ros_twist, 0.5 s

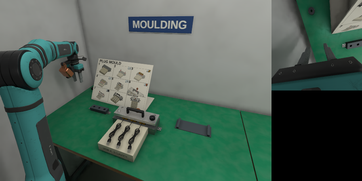R 709 117 941, 0 -1 -100, -33 -94 0, 46. Base. Camera -230 -384 1382, 87 9 -48, 8 -100 -3

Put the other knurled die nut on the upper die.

twist: {linear: {x: 0.046, y: -0.008, z: -0.011}, angular: {x: 0.00, y: 0.00, z: 0.00}}
gripper: {position: 0.046}
cmd_vel: {linear: {x: 0.000, y: 0.000}, angular: {z: 0.000}}
